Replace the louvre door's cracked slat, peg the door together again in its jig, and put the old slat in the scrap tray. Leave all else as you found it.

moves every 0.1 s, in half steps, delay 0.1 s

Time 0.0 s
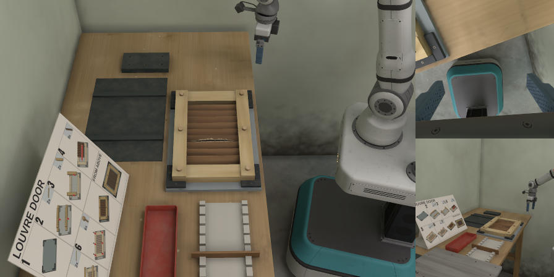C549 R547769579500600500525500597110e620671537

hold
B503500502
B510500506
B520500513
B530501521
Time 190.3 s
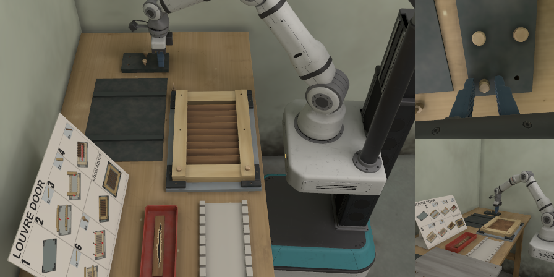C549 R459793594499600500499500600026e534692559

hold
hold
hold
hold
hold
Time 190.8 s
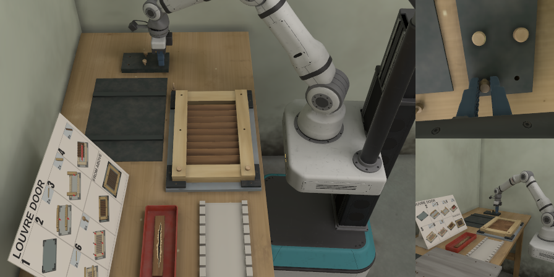C549 R459793594500600500499500600014e534692559

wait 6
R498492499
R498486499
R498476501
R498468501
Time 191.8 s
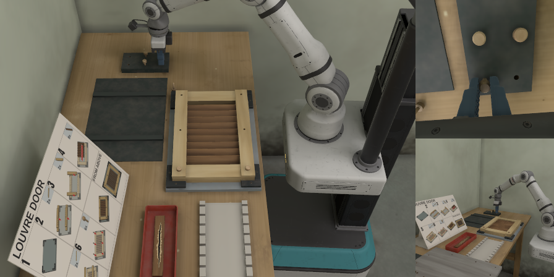C549 R459792594500600500499500600014e534692559

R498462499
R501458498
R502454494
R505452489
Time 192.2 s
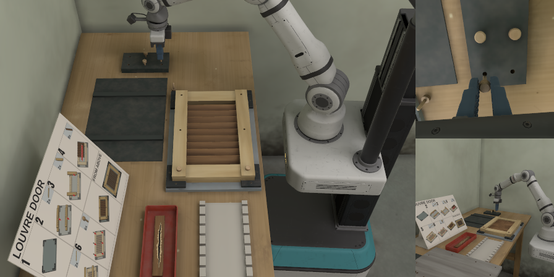C549 R459785594499600500499500600015e536690558

R508462471
R514478450
R519492426
R522498413
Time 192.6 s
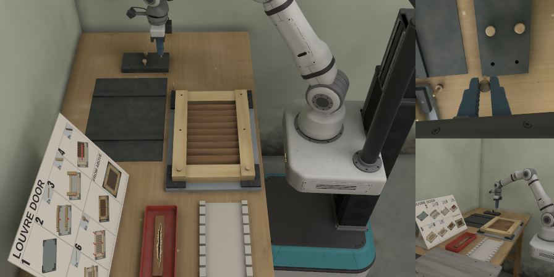C549 R461778589499600500499500600014e540686554

R521500402
R521500396
R523498394
R527498395
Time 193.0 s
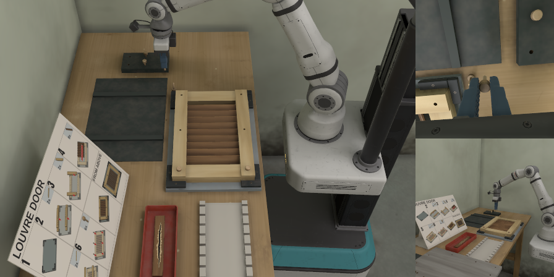C549 R465778570499600501499499600014e546681545

R529496398
R528496400
R526494401
R524496401
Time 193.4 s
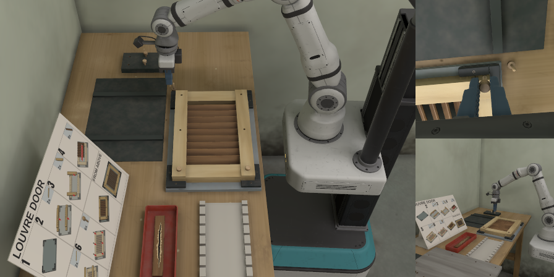C549 R470777549499600501500499600014e552677537

R521496402
R521496404
R520498408
R518498414
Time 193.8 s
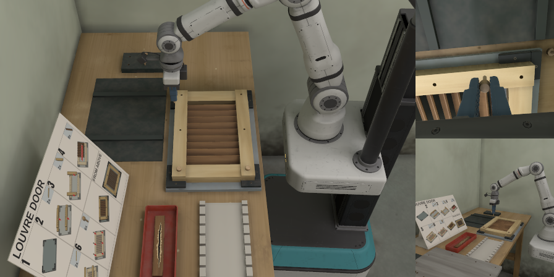C549 R475776530499600501500499600014e557674530

R515500423
R514502435
R511506453
R509508467
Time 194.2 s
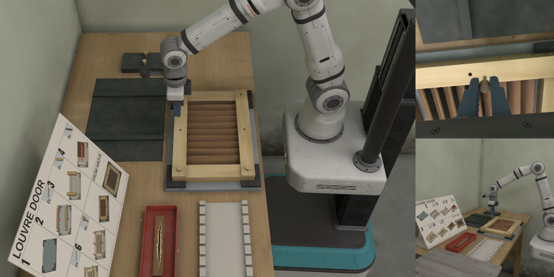C549 R478776514499600501499499600014e559674525

R505512481
R503516488
R502518494
R503514497
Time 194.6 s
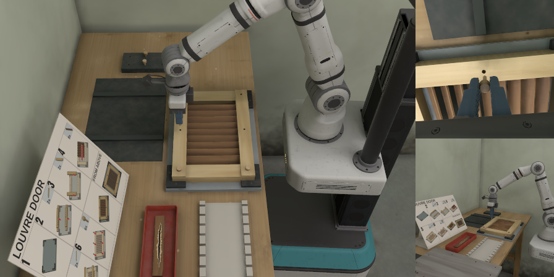C549 R479779509500600500499500600014e559674524

R502508499
hold
hold
hold
